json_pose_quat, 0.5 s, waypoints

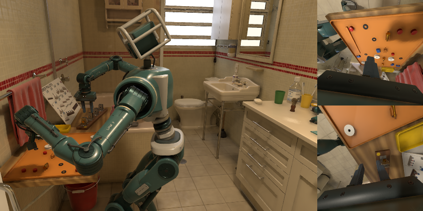R 421 -158 144, 1 -14 -99, 100 6 0, 36. L 402 271 140, -5 -57 -82, 100 -8 0, 0. Base. Camera -124 1088 590, 8 -95 -30, -100 -9 2
{"right": {"position": [0.421, -0.158, 0.144], "rotation": [0.053, 0.684, 0.725, -0.049], "gripper": 0.036}, "left": {"position": [0.402, 0.271, 0.140], "rotation": [0.206, 0.702, 0.645, -0.221], "gripper": 0.000}, "base": [0.000, 0.000, 0.000]}

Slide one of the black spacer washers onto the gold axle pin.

{"right": {"position": [0.422, -0.159, 0.144], "rotation": [0.052, 0.685, 0.726, -0.048]}, "left": {"position": [0.402, 0.270, 0.140], "rotation": [0.204, 0.703, 0.645, -0.221]}, "base": [-0.003, 0.007, 0.056]}
